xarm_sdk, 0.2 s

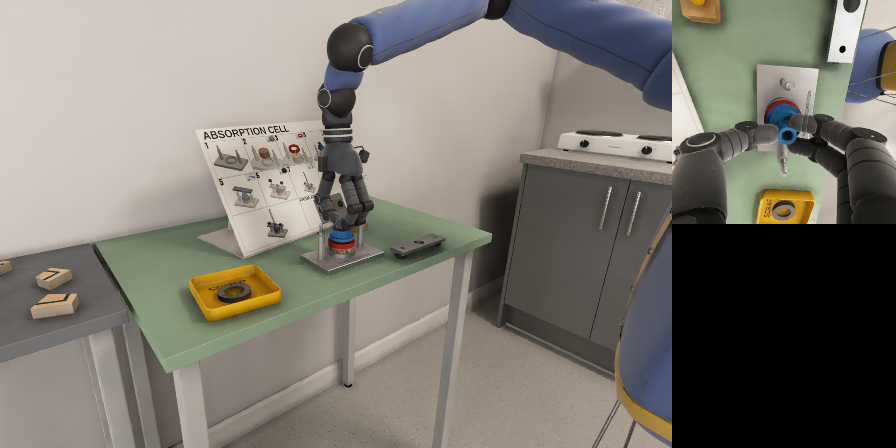R 691 25 75, -8 1 -100, -98 18 8, 10, tips 0 -17 157, 15 16 160, -15 15 159. Base. Camera 169 646 359, 62 -71 -33, -75 -66 1
arm.set_servo_cartesian([691.2, 24.5, 74.8, 175.3, 0.0, -100.2])
arm.set_gripper_position(55)
arm.move_thumb(0.0, -17.0, 157.2)
arm.move_index(15.2, 15.7, 160.0)
arm.move_middle(-15.2, 14.9, 159.5)
base.move(0.0, 0.0, 0.0)

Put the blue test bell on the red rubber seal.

arm.set_servo_cartesian([691.6, 24.4, 72.6, 175.3, 0.0, -100.2])
arm.set_gripper_position(0)
arm.move_thumb(0.0, -11.8, 155.1)
arm.move_index(15.2, 9.8, 157.0)
arm.move_middle(-15.2, 9.9, 156.6)
base.move(0.0, 0.1, 0.0)
